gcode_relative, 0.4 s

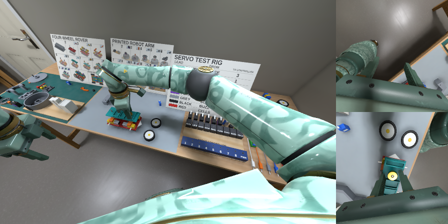R 495 83 114, 0 0 -100, -100 5 0, 36. L 383 366 144, 0 0 -100, 100 4 0, 69. Base. Camera 133 -18 535, 60 -15 -78, -24 -97 0

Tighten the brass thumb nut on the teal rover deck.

T1 G91 G1 X-0.3 Y0.5 Z-0.6 A0.0 B0.1 C45.4 S36.3
